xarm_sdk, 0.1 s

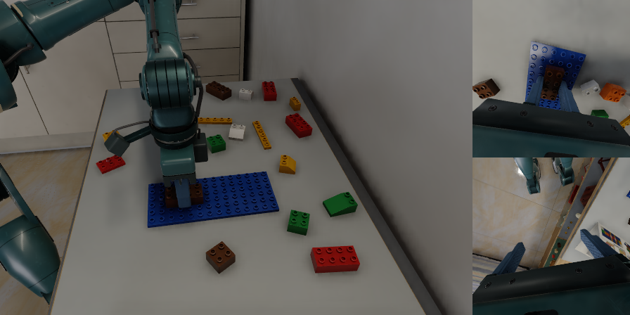R 350 -35 286, 0 0 -100, 0 100 0, 110. L 344 391 35, 1 1 -100, -84 55 0, 30. Base. Camera 691 183 463, -54 52 -66, 68 73 2
right.set_servo_cartesian([350.0, -34.5, 285.5, 179.9, 0.1, 180.0])
right.set_gripper_position(850)
left.set_servo_cartesian([344.0, 391.0, 34.7, 180.0, 0.6, -123.2])
left.set_gripper_position(235)
base.move(0.0, 0.0, 0.0)

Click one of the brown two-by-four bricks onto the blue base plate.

right.set_servo_cartesian([350.9, -33.9, 285.4, 180.0, 0.0, 180.0])
left.set_servo_cartesian([342.8, 389.3, 29.7, 179.9, 0.1, -123.4])
left.set_gripper_position(168)
base.move(0.0, -0.1, 0.0)
